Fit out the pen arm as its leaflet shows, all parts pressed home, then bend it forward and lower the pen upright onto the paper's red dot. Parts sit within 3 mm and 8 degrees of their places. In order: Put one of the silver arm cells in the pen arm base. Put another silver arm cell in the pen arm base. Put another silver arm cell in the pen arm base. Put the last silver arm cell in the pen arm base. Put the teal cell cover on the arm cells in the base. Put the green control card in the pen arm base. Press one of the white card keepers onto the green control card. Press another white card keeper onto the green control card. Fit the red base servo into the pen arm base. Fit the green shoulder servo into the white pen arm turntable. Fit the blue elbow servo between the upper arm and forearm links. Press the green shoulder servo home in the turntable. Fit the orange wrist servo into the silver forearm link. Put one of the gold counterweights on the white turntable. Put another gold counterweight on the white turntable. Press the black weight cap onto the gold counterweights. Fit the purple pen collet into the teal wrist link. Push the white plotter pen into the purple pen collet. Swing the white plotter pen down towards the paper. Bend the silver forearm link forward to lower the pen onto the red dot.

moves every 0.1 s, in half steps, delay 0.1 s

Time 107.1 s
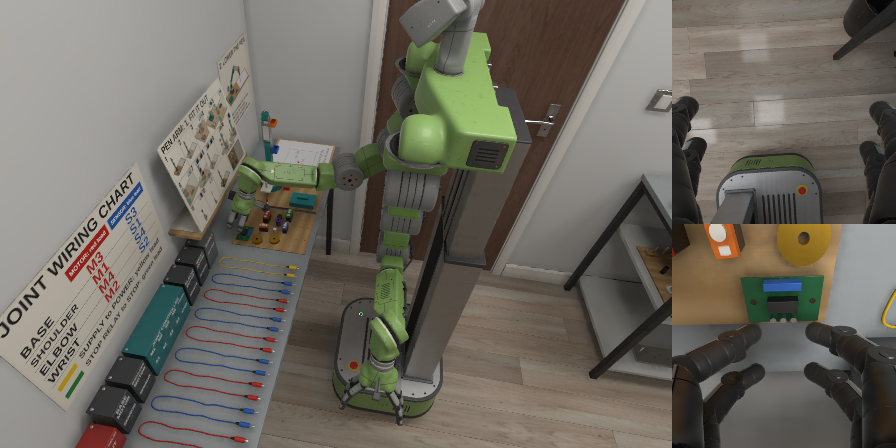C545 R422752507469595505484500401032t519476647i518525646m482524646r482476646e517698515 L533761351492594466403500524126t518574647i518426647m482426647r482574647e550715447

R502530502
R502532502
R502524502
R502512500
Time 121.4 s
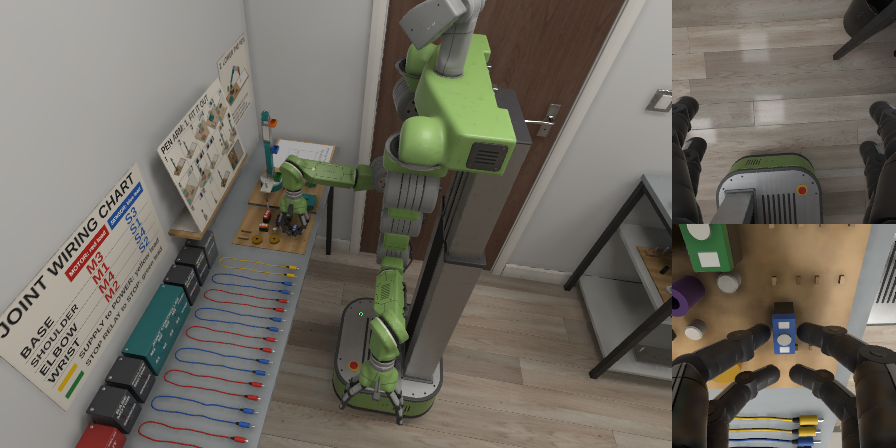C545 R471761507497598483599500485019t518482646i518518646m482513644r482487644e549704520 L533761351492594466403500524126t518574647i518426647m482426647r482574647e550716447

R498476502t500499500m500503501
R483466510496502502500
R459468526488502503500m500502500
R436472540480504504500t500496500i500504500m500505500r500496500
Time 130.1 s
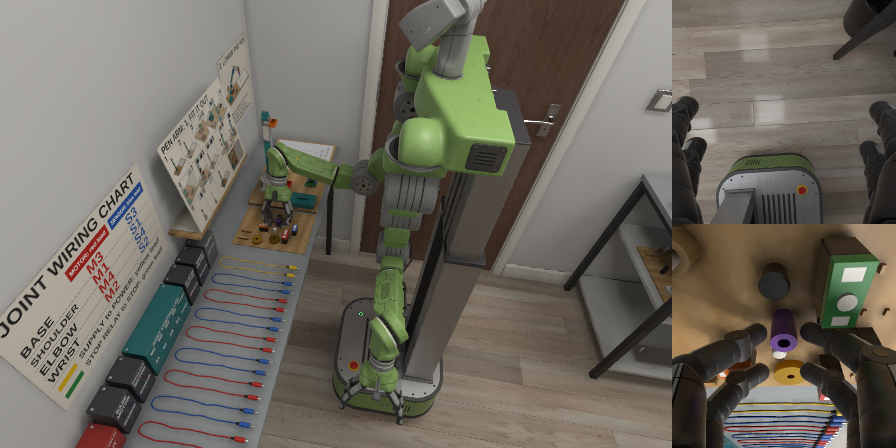C545 R455761517494593463599500484024t518480647i518521647m482521647r482479647e534712526 L533761351492594466403500524126t518574647i518426647m482426647r482574647e550716447

Rt500506500i500494500m500491500r500508500
Ri500494500m500490500r500505500
Rt500506500i500494500m500495500r500505500
Rt500502499i500497499r500501499
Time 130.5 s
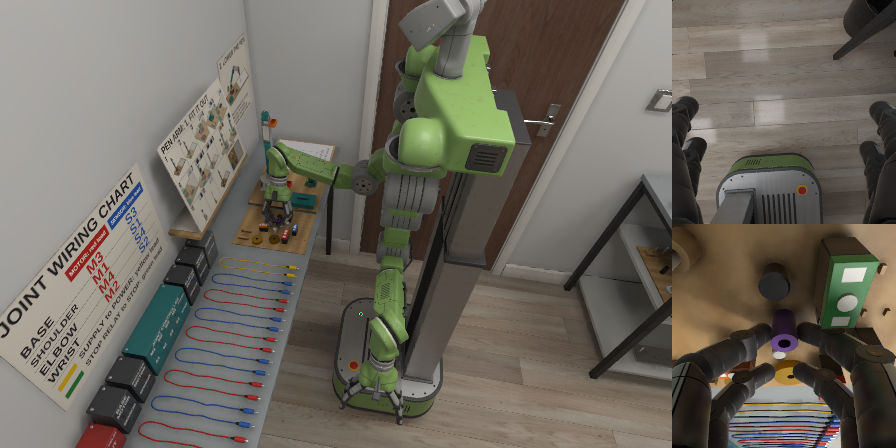C545 R455761517494593463599500484017t518484647i518517648m482513647r482485647e534712526 L533761351492594466403501524126t518574647i518426647m482426647r482574647e550716447

Rt500507497i500489496m500493497r500508497
Rt500512495i500482492m500486494r500515494
Rt500515493i500478490m500482491r500518492
R502496500
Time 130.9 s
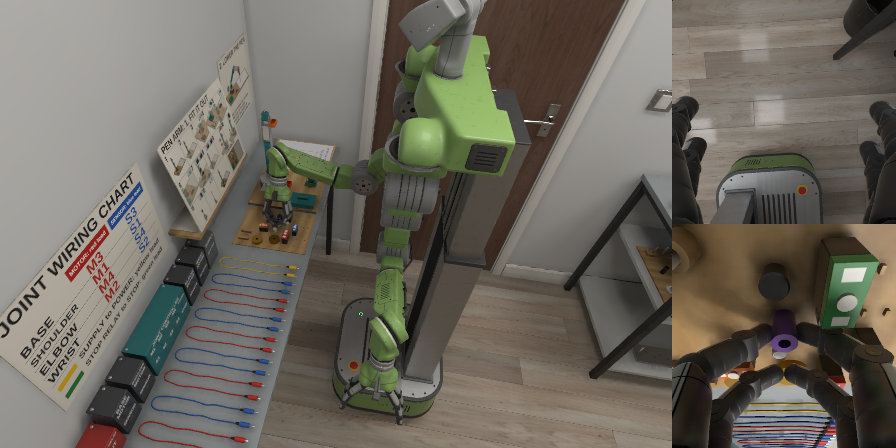C545 R455761517494593463599500484014t518486647i518516647m482506644r482493644e534712526 L533761351492594466403501524126t518574647i518426647m482426647r482574647e550716447

R496486504t500515493i500478490m500488494
R485476509t500514494r500512495
R462478522
R445486533
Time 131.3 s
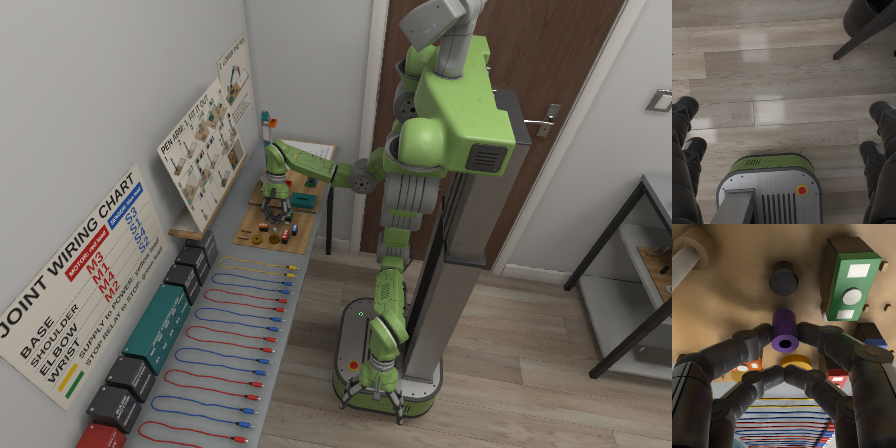C545 R453759518494593463599500484013t518486646i518516647m482505643r482494643e532711527 L533761351492594466403500524126t518574647i518426647m482426647r482574647e550716447

R449500529
R468512519
R487516509
R498512502
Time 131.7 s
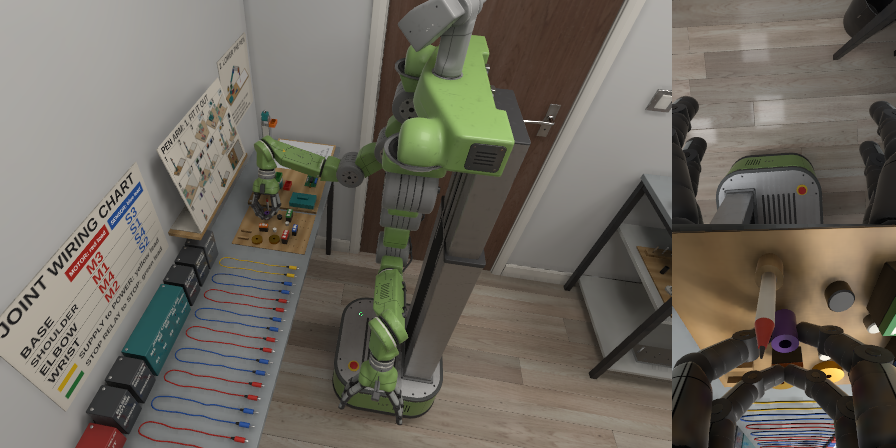C545 R443759524494593463599499484013t518486646i518516647m482505643r482494644e522707530 L533761351492594466403501524126t518574647i518426647m482426647r482574647e550716447

R502508500
R502504500
R502502500
hold
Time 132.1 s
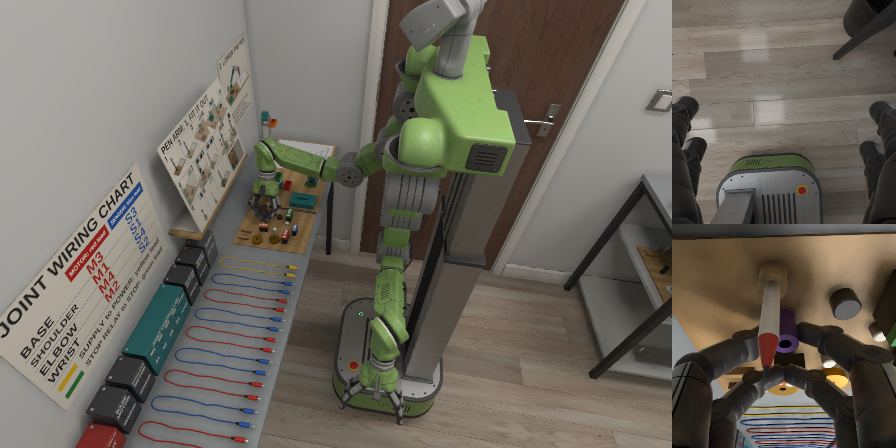C545 R443761524494593463599500484013t518486646i518516647m482505643r482494644e522707530 L533761351492594466403500524126t518574647i518426647m482426647r482574647e550716447

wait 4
R502498498
hold
hold
hold
Rt500507498i500488496m500494498r500506498
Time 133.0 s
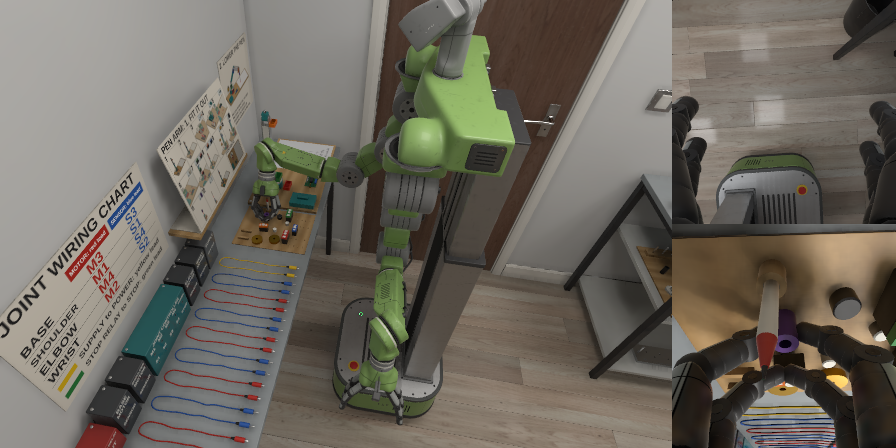C545 R443761524494593463599500484013t518486646i518516647m482505643r482494644e522707530 L533761351492594466403500524126t518574647i518426647m482426647r482574647e550716447

Rt500499500i500499500m500499500r500501500
Ri500501500m500501500r500499500
Rt500499500i500502500m500501500r500498500
Rt500499499i500502499m500502499r500498499
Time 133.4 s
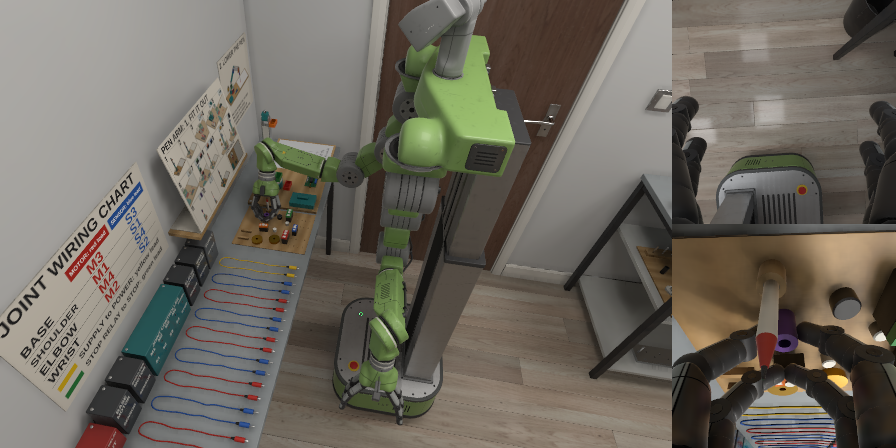C545 R443761524494593463599500484017t519484647i518517647m482507644r482493644e522707530 L533761351492594466403500524126t518574647i518426647m482426647r482574647e550716447

Rt500498500i500502500m500503500r500497500
Rt500494500i500505500m500510501r500490501
Rt500495500i500504500m500511502r500489502
Ri500502500m500510502r500490502
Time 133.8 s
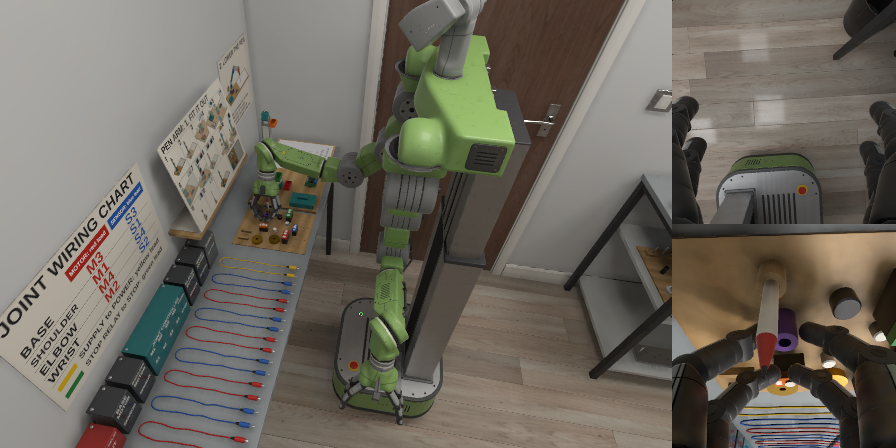C545 R443761524494593463599500484021t519482647i518520647m482510644r482489644e522707530 L533761351492594466403500524126t518574647i518426647m482426647r482574647e550716447

hold
R502490500m500504501r500497501
R502472500
R514458499500502500500t500502500i500498499m500500501
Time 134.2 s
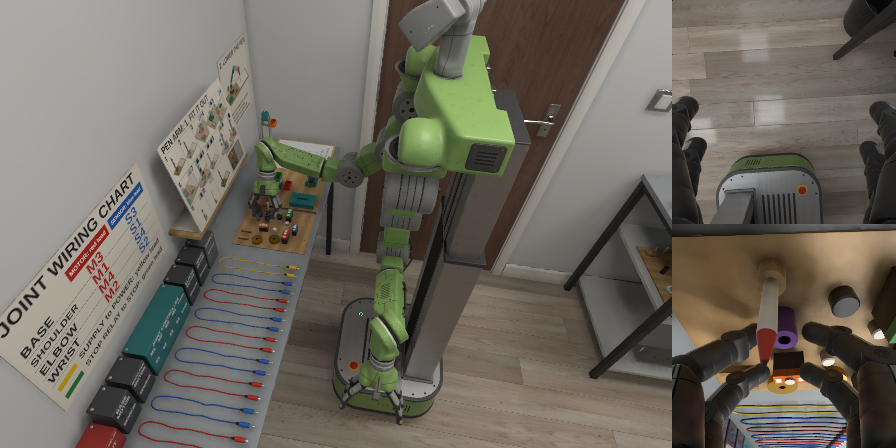C545 R443760524494593463599500484027t519478646i518522647m482520646r482480646e522707530 L533761351492594466403500524126t518574647i518426647m482426647r482574647e550716447

R536452498496506502500t500504499i500493498m500494499r500505499
R563466492492512501500t500501500i500497500m500498500r500502500
R582490480488520503500t500502500i500497499m500496499r500503499
R581508474488522503500t500507498i500491497m500490497r500509497
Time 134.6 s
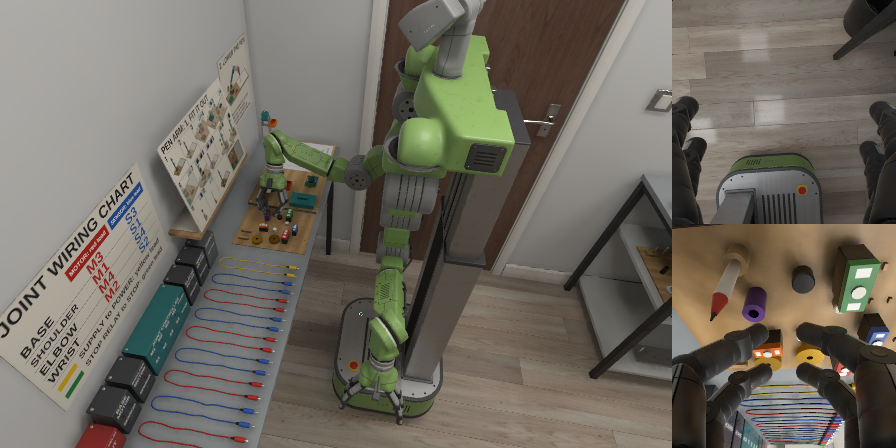C545 R452752523490591461597501477021t518481646i518518646m482518646r482482646e529709529 L533761351492594466403501524126t518574647i518426647m482426647r482574647e550716447

R563512474488516501500t500500501i500499500m500499500r500500501
R538506484492510499500t500504499i500493498m500493498r500507498
R515504493t500498501i500505502m500505502r500496502
R504502498
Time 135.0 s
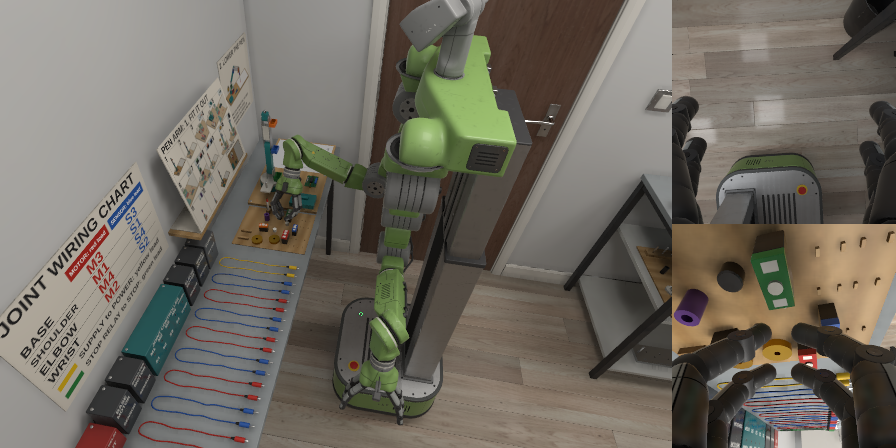C545 R463753518484588456594500467012t519484646i518513645m482512645r482487645e544715526 L533761351492594466403500524126t518574647i518426647m482426647r482574647e550716447

Rt500498501i500505502
hold
R502502500502502500500t500498500i500502500m500502500r500498500
R502510498506506499500t500499500i500501500
